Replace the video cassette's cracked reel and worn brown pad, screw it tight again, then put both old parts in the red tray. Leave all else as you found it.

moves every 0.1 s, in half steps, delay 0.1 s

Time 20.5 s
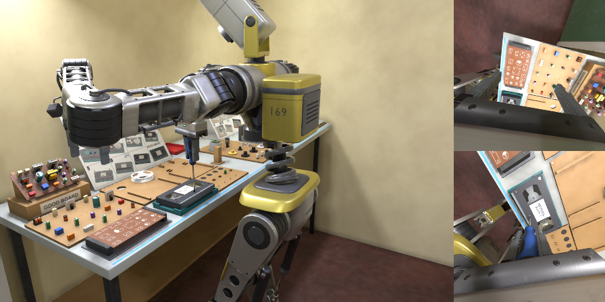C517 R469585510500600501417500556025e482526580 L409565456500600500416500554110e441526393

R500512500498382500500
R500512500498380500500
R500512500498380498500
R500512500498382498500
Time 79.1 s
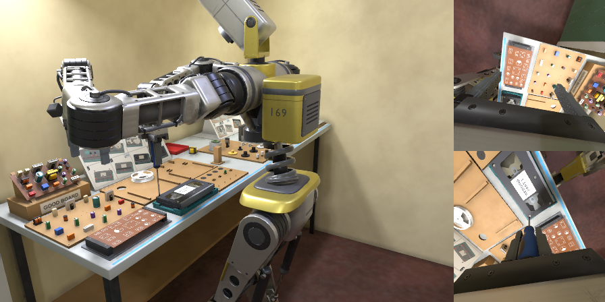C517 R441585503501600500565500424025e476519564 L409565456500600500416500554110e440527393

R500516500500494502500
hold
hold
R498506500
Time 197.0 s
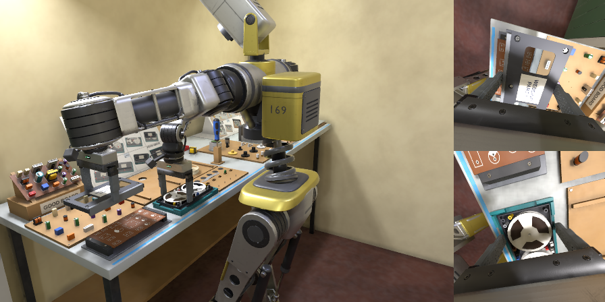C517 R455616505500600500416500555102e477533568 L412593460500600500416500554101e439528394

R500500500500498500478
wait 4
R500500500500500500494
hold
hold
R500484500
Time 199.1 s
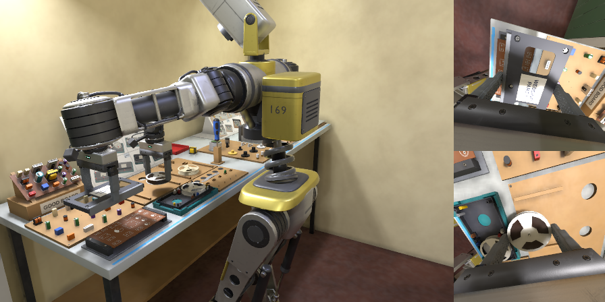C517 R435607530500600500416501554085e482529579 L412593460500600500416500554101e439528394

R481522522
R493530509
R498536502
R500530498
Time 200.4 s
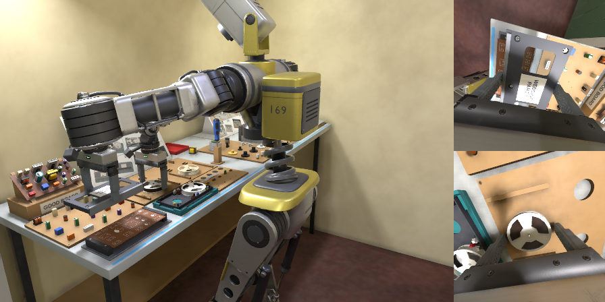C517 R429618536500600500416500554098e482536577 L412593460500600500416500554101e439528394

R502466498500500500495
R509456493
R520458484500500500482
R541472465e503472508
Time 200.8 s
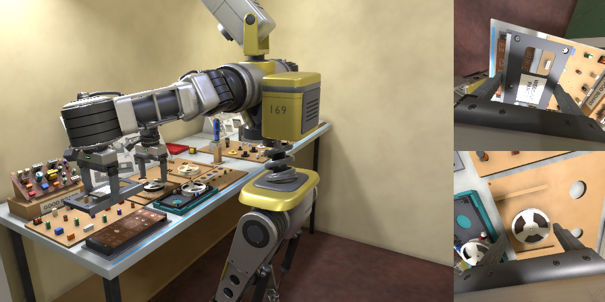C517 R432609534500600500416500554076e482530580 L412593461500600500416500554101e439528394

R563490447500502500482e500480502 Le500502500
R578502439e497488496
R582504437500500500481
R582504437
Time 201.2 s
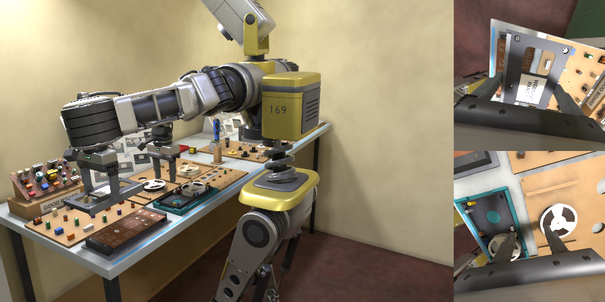C517 R447608521499600500416499555039e482527579 L412593460500600500416500554101e439528394

R580506439498500498487
R571504444
R558502453500500500494
R543502465
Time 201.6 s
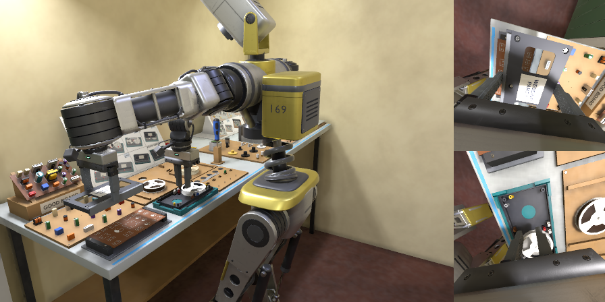C517 R463609509499600500416500555020e479528574 L412593460500600500416500554101e439528394

R529502477
R516500488
hold
hold
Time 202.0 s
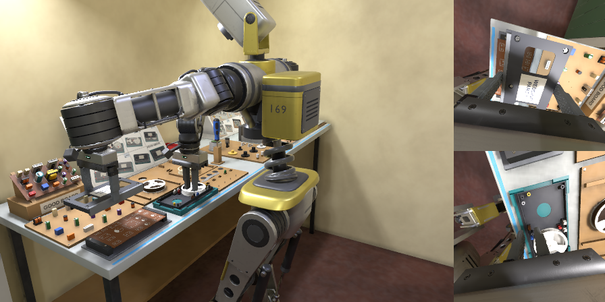C517 R467609506499600500416500555020e479528572 L412593461500600500416500554101e439528394

hold
R500510500
R500520498
R500524498
R500524500
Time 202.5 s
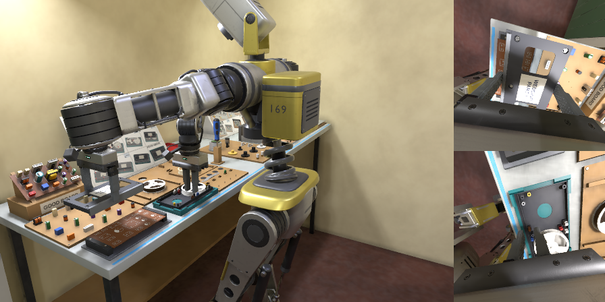C517 R467611506499600500416500555020e479530572 L412593461500600500416500554101e439528394

R500522500
R500520500
hold
R500504500
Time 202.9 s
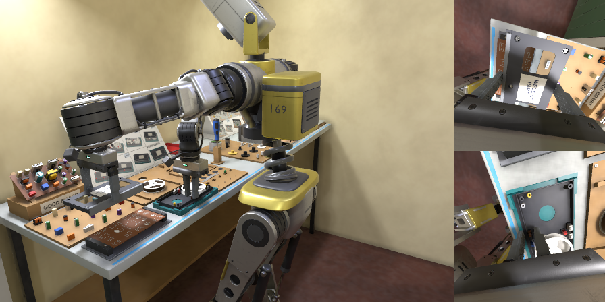C517 R467616506500600500416500555020e479533571 L412593460500600500416500554101e439528394

hold
R500500500500500500480
hold
hold
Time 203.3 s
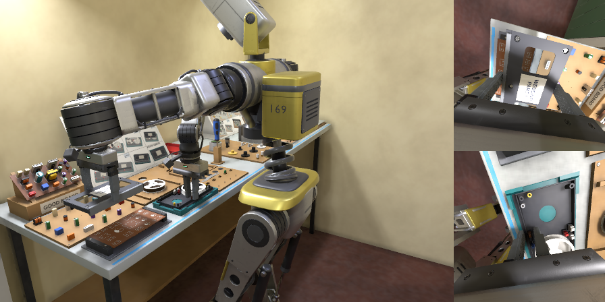C517 R468617505500600500416500554006e479533571 L412593460500600500416500554101e439528394

hold
hold
hold
R498484502
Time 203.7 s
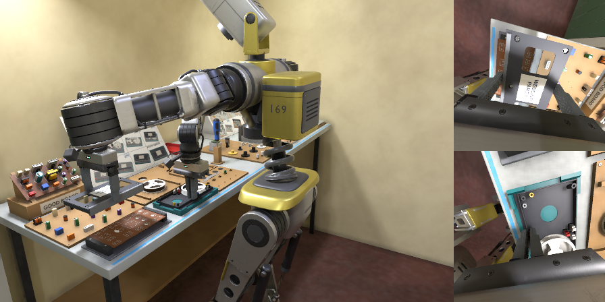C517 R468617505500600500416500554006e479533571 L412593460500600500416500554101e439528394

R498466504
R499454512
R501452524
R501470557
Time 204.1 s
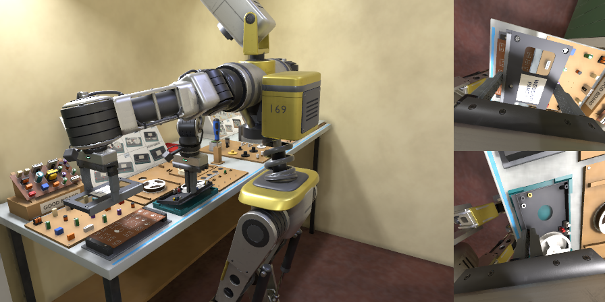C517 R467609507499600500416499555004e480527575 L412593460500600500416500554101e439528394

R499492589500500498500
R500502603
R499502605e555480575 Le498500500
R499502605e558478568
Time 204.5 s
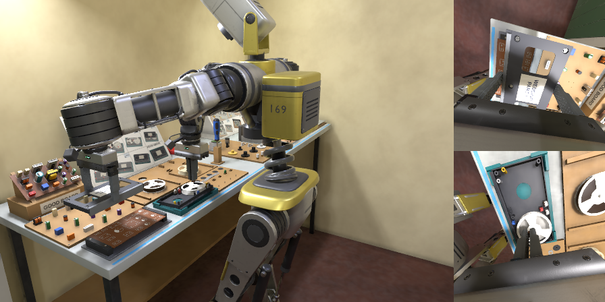C517 R467607527500600499416500555004e490523592 L412593461500600500416500554101e439528394

R497500604
R499500605
R501500605
R502502603
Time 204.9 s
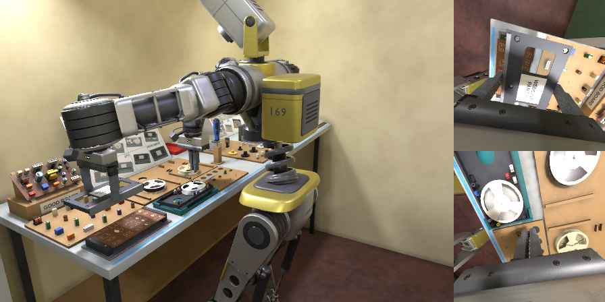C517 R467607550500600499416500555004e506520606 L412593461500600500416500554101e439529394

R502502599
R501504595e555492529
R499504591
R497508592
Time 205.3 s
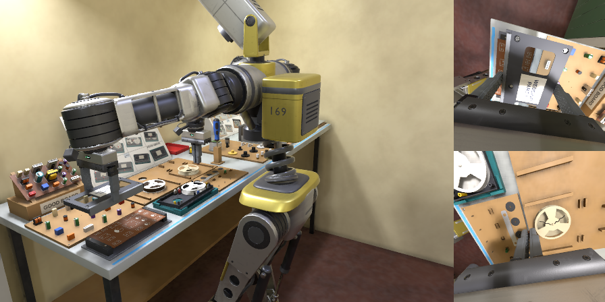C517 R467607572500600499416500555004e518519613 L412593460500600500416500554101e439528394

R499514591
R502518569
R501522544
R497530522
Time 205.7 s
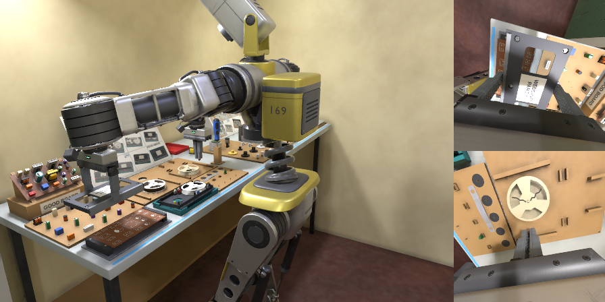C517 R467611589500600499416501555004e525522615 L412593461500600500416500554101e439528394

R497538506
R498536500
R500526500
R500514500
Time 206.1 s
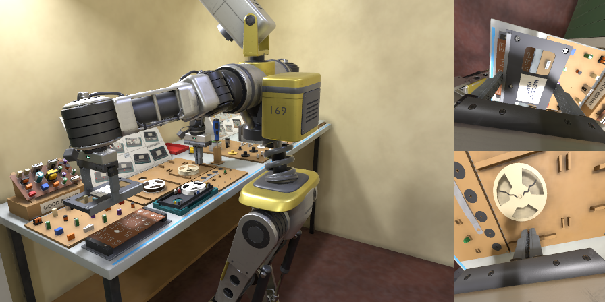C517 R467618591500600500416500555004e523525615 L412593460500600500416500554101e439528394

R500506500500500500518
hold
hold
hold
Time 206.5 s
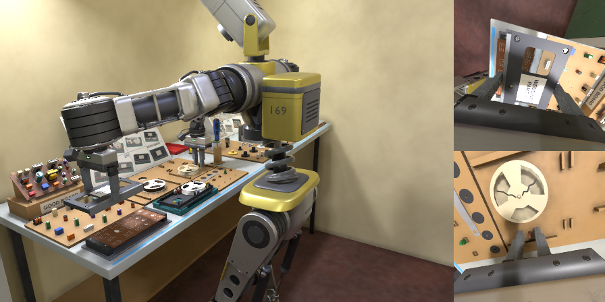C517 R467619591500600500416501555022e523526615 L412593461500600500416500554101e439528394

hold
hold
R500482500
R502464500
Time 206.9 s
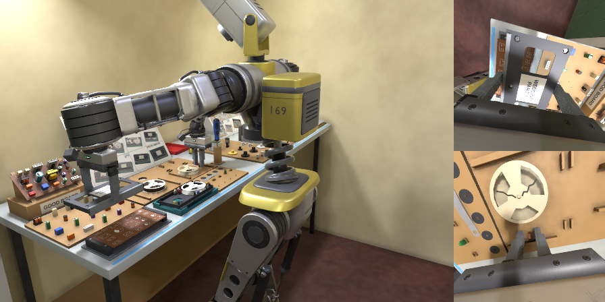C517 R467618591500600500416500555022e523525615 L412593461500600500416500554101e439528394

R506454497e514470504
R515452492
R538468470
R558490451500500500503
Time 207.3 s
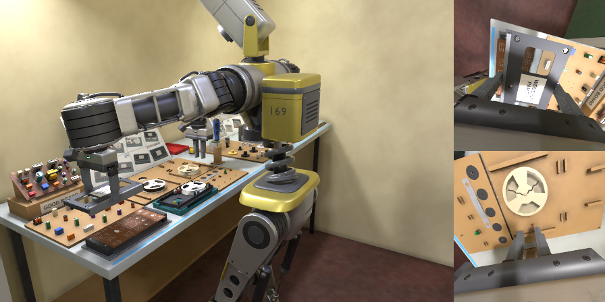C517 R471608588500600500416500555022e528520616 L412593460500600500416500554101e439529394

R572502440
R576502439500500500496
R571504444e531516508
R560504453e524522505
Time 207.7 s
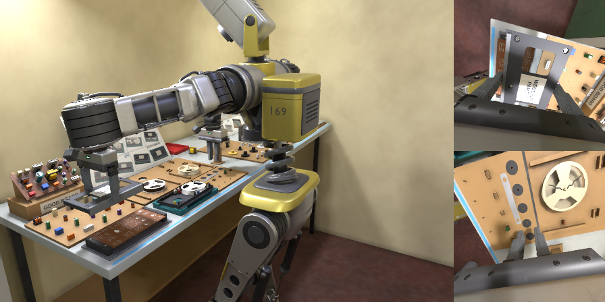C517 R487609575500600500416500555021e535521618 L412593460500600500416500554101e439529394

R543502465
R527500475
R514502488
R504502497
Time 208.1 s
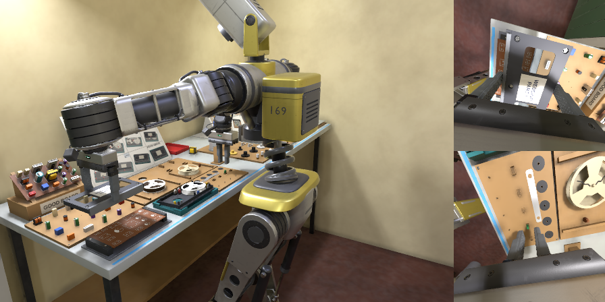C517 R494609569500600500416500555021e537524618 L412593460500600500416500554101e439528394

hold
hold
R500512500
R500524500
R502528498
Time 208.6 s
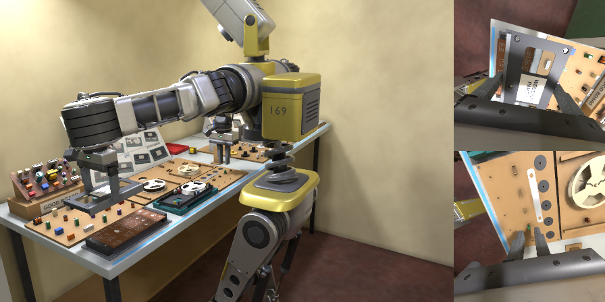C517 R494611569500600500416500555021e536525618 L412593460500600500416500554101e439528394

R500526498
R500524498
R500522500
R500514500
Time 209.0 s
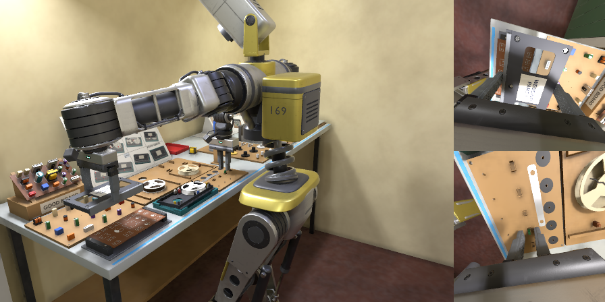C517 R494617568500600500416500555021e534528618 L412593460500600500416500554101e439528394

hold
hold
R500500498500498500479
hold
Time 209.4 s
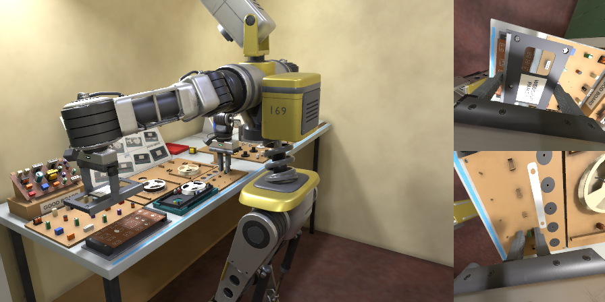C517 R494618568500600500416500554009e534529617 L412593460500600500416500554101e439528394

R500500500500500500500
hold
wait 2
R500482500
R500464500
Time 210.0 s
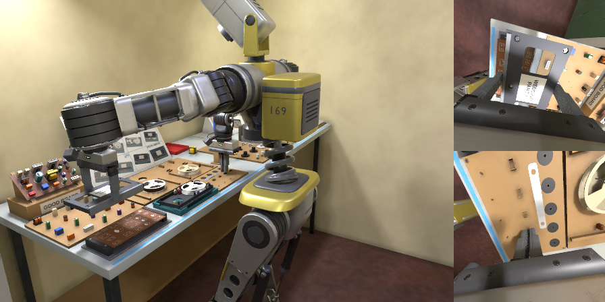C517 R494618568500600500416500554004e535528618 L412593460500600500416500554101e439528394

R497452492
R491452477e482474498 Le500500500
R476468447e435484486
R464488417e396504473
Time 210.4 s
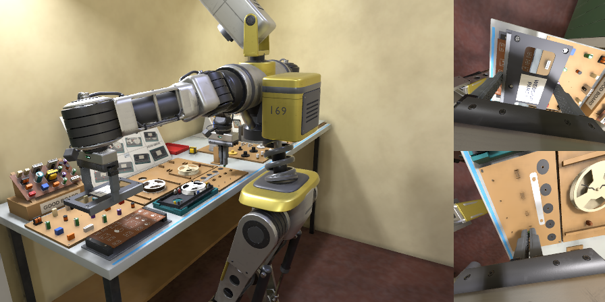C517 R493609566500600500416500554004e534524618 L412593461500600500416500554101e439528394

R461496405e386518458
R461496405e393516451
R461496405e400518442
R459496404e407516434
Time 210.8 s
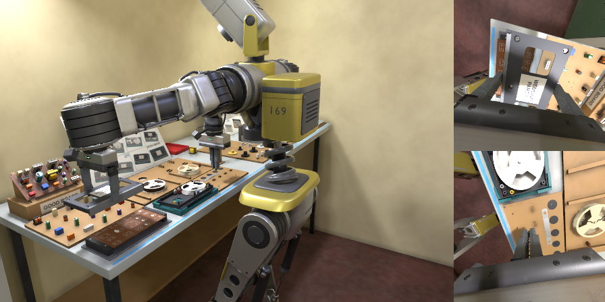C517 R484606544500600500416500554004e505527605 L412593461500600500416500554101e439528394

R459498404e416516429
R459500404e425520422
R459504404e434522417
R461510409e444522417
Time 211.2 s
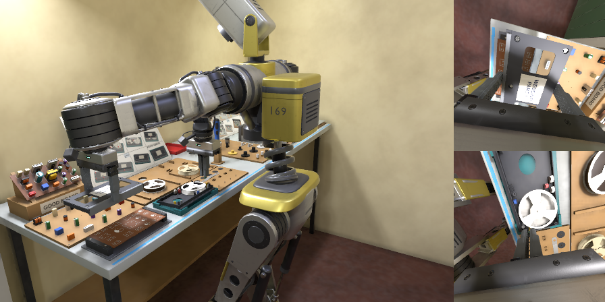C517 R475606522500600500416500554004e487531587 L412593461500600500416500554101e439528394

R467516423e460520433
R477518443e474518448
R484518464
R491514479
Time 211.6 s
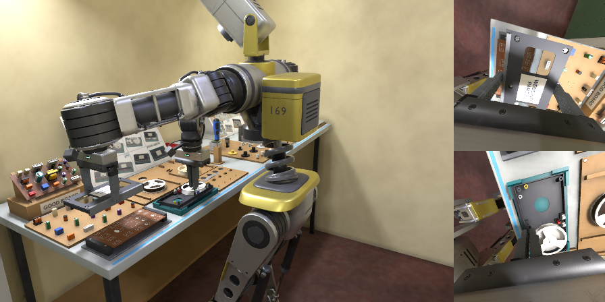C517 R468610507500600500416500554004e480535574 L412593460500600500416500554101e439528394

R495508489
hold
hold
hold
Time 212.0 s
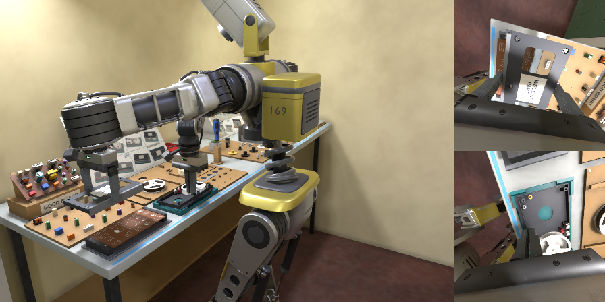C517 R467611505500600500416500554004e480536573 L412593461500600500416500554101e439528394

R500506502488500497500
R500514502477500493500
R500514502477500493500
R500512502484500496500
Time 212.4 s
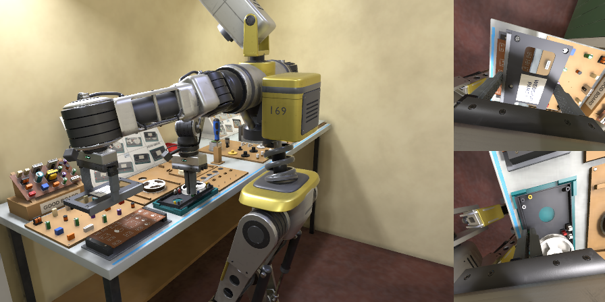C517 R467613505504599487416510554004e483540579 L412593461500600500416500554101e439528394

R500508500
hold
hold
hold
R504504502
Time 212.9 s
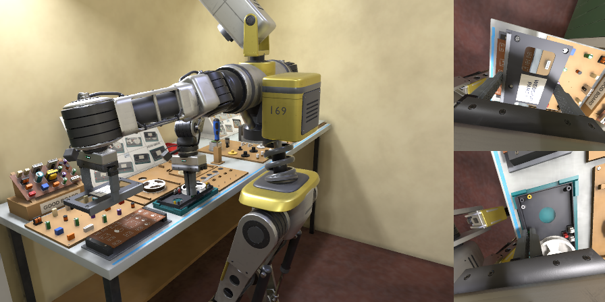C517 R467614505504599484416512553004e484541580 L412593460500600500416500554101e439528394

hold
R504504502
hold
R503504506
R501504508
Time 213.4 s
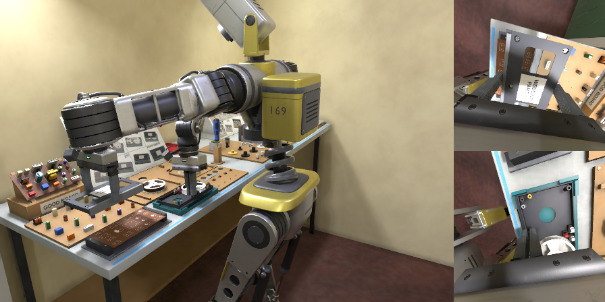C517 R467614505504599484416512553004e485541581 L412593460500600500416500554101e439528394

R501506508
R499502506
R502502504
R502504504504500500500
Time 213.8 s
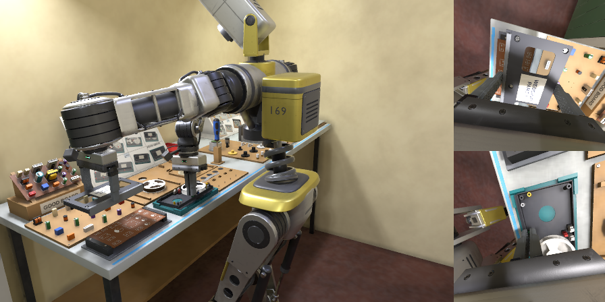C517 R467614506504599484416512553004e485541582 L412593460500600500416500554101e439528394

R504506502510500501500
R504506500514500502500
R504504500516500502500
R504504500516500504500
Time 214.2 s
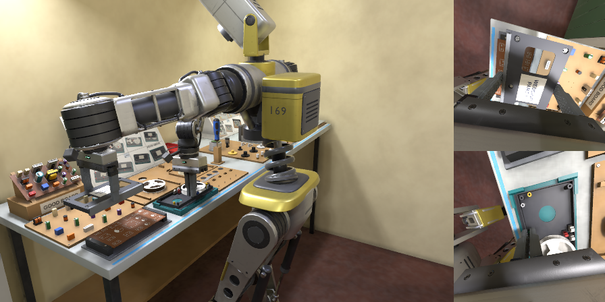C517 R467615506502599490416507554004e483540578 L412593460500600500416500554101e439528394

R504504500516500504500
R504502500512500501500
R504502498
R504502498
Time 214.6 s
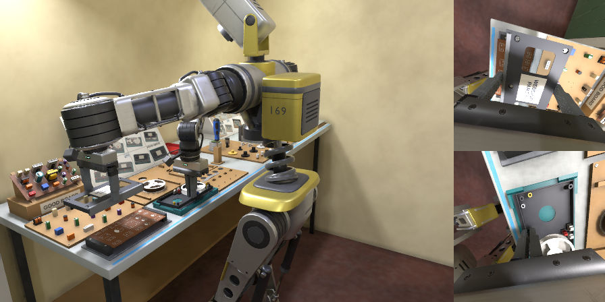C517 R467616506500600499416500554004e481539574 L412593460500600500416500554101e439528394

R504504498
R504504498
R504504498
hold
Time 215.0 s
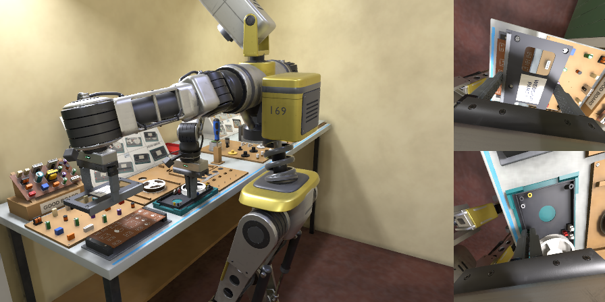C517 R467616506500600500416500554004e481540573 L412593461500600500416500554101e439528394

hold
R502502498500500500514
R502502498500500500511
hold
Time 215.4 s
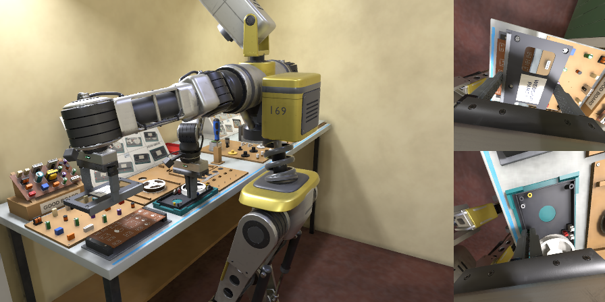C517 R468617506499600500416500554018e481540573 L412593460500600500416500554101e439528394

hold
R500498500
R502484500
R498470502500500500509
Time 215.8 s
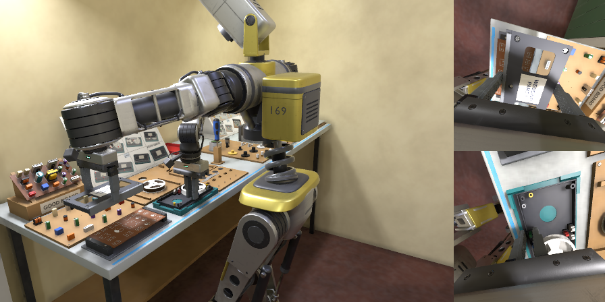C517 R468615505500600499416500554015e480539573 L412593460500600500416500554101e439528394

R487464510
R471466523500500500518
R451476540
R433486554500500498520
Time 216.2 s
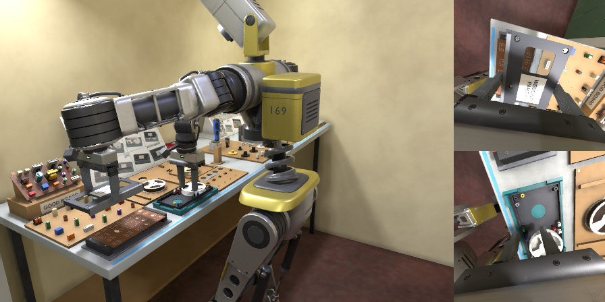C517 R461608511500600500416500554042e481534577 L412593460500600500416500554101e439528394

R422492559
R420494561500500500520
R420494563
R424494561500500502513
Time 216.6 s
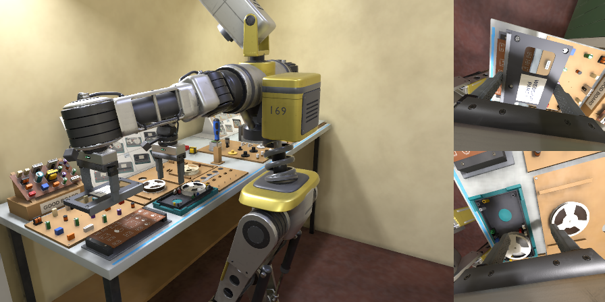C517 R444607524501600499416501554082e483533581 L412593460500600500416500554101e439528394

R433494554
R444494546502500500507
R458496531
R471498521
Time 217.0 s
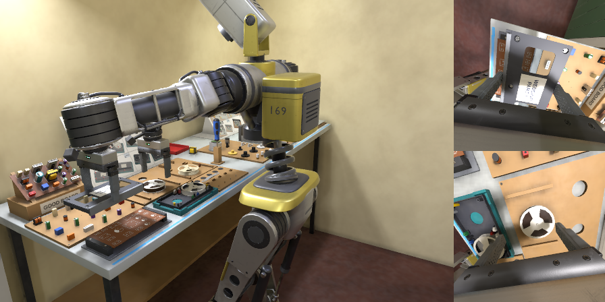C517 R431606534501600500416501554102e483533581 L412593460500600500416500554101e439528394

R485500510500500502500
hold
hold
hold
R500518500
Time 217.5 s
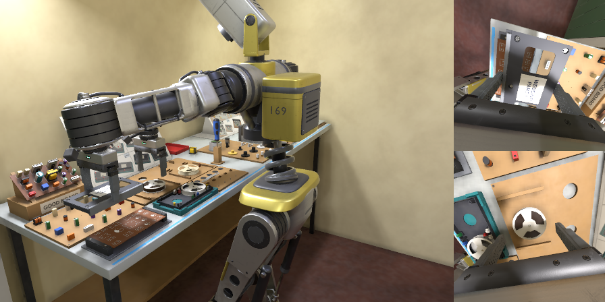C517 R429606535500600500416500554102e483533580 L412593460500600500416500554101e439528394

R500538502
R502544500
R502540498
R502534500
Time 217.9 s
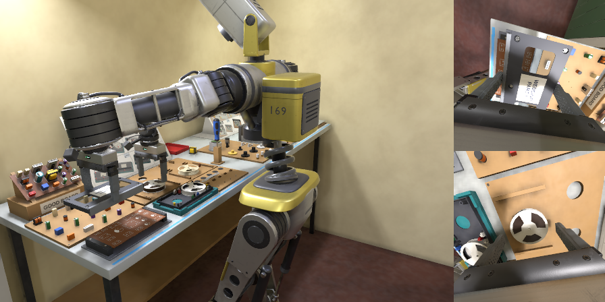C517 R429613536500600500416500554102e483538579 L412593461500600500416500554101e439528394

R502526502
R500512502
hold
hold
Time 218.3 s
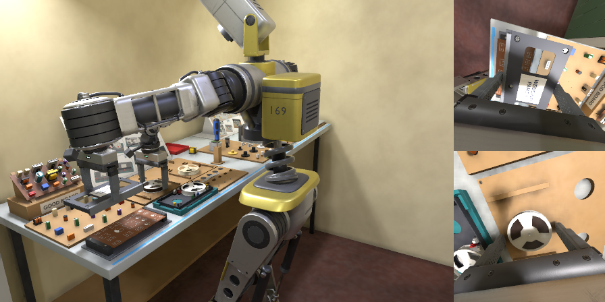C517 R430618536500600500416500554102e483539579 L412593461500600500416500554101e439528394

R500500500500500500478
hold
hold
hold
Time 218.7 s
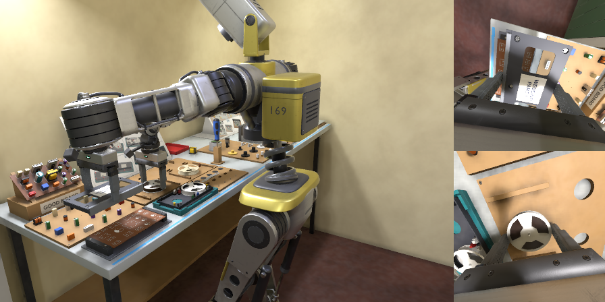C517 R430618536500600500416500554085e483539579 L412593460500600500416500554101e439528394

R500500500500500500494
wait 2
R502484500
R502464498
R502448496
R505446491
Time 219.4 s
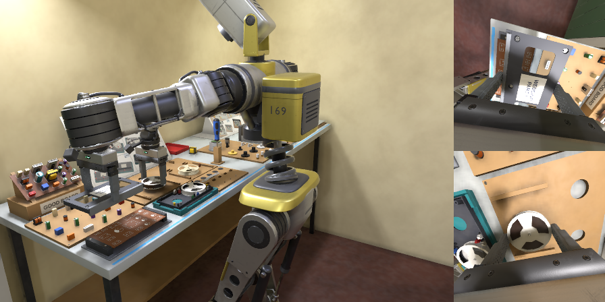C517 R430611535500600500416500554085e483536580 L412593461500600500416500554101e439528394

R524462469
R545482445
R555494432
R555500428
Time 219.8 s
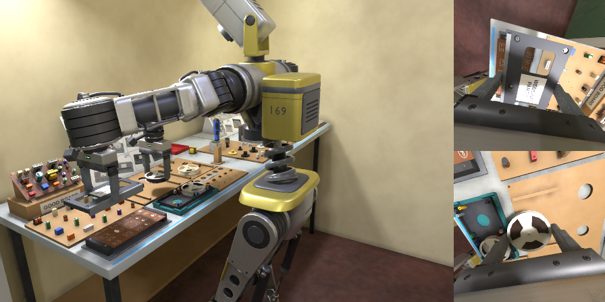C517 R437606527499600500416500554085e483533580 L412593460500600500416500554101e439528394

R558504424
R561508427
R554514440
R542516455500498498500
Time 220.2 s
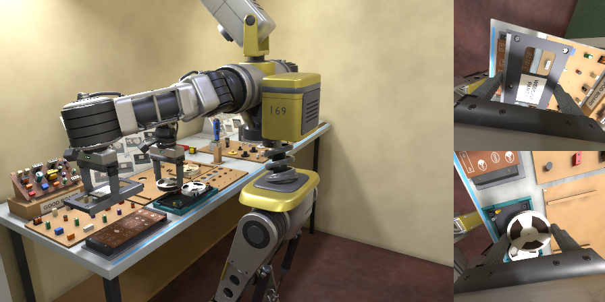C517 R451607510500600500416500554085e480534573 L412593460500600500416500554101e439528394

R528512471
R518510486498498500500
R509506493
hold
